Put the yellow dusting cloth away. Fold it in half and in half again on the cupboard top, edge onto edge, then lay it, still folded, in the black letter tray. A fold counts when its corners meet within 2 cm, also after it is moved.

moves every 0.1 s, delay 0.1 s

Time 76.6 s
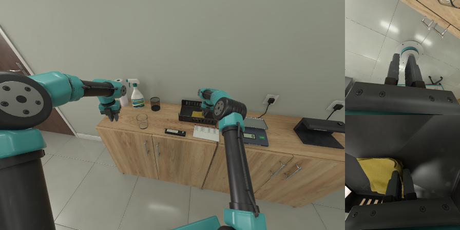C540 R562669457480598504596521481008 L418621388500600500599500510015

R504498499
hold
R501499500
R501497500
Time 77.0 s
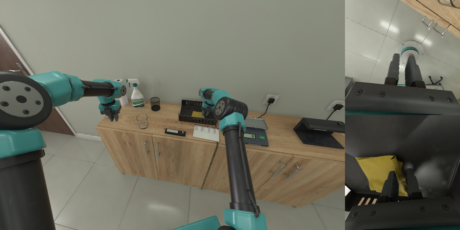C540 R564668456480598504596521481020 L418621388500600500599500510015

R502493500
R502488500
R502484500
R502480499500500499500
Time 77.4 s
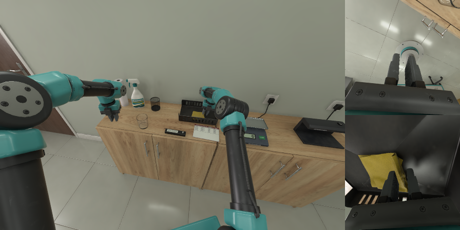C540 R564665456480598504596521481020 L418621388500600500599500510015

R502476498499500497500
R502472497499500495500
R502470496499500495530
R499468489499500495500
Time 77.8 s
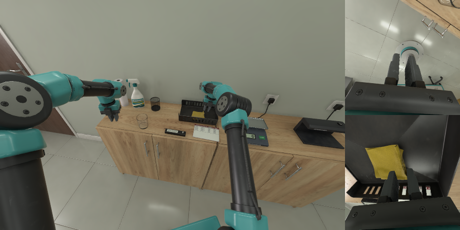C540 R565655456484599503597517481020 L418621388500600500599500510015

R495466480499500494500
R491465469499500494500
R488465460498500494500
R486466457498500495500
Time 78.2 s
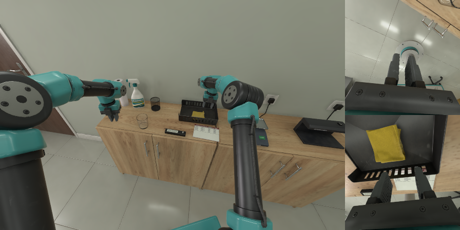C540 R563639445493600502598507481050 L418621388500600500599500510015

R487470459499500495500
R490477467499500496500
R492485477
R496494489
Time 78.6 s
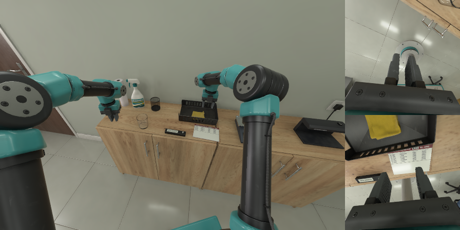C540 R558627430499600501598501481050 L418621388500600500599500510015

R499498497
hold
hold
R500506511500499499460
R500512524500499499460
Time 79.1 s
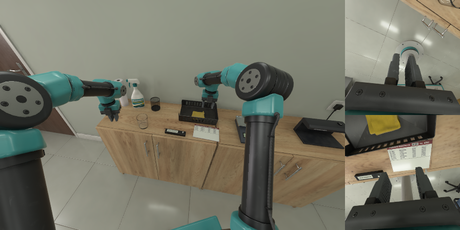C540 R557626427500600500598501481050 L418621388500600500599500510015

R500521539499500500460
R501526548500500500463
R501531549
R500531544
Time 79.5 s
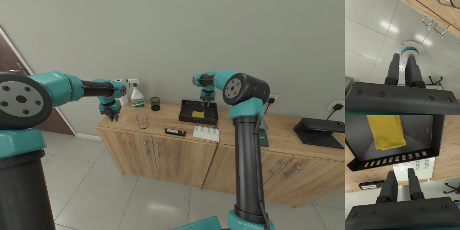C540 R557634442500600499598500482019 L418621388500600500599500510015

R499534536
R499536529
R499537524
R499537520
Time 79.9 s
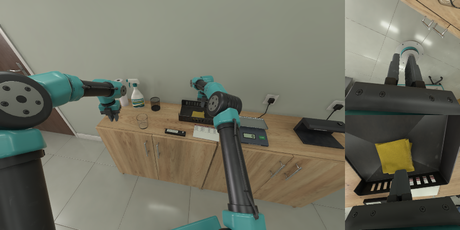C540 R557648458500600500598500482000 L418621388500600500599500510015

R499530516
R499521511
R500511505
hold
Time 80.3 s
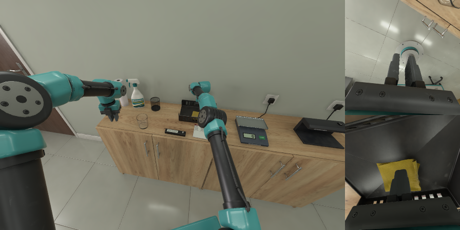C540 R556660465500600500598500482000 L418621388500600500599500510015

R500499500
hold
hold
R501505501
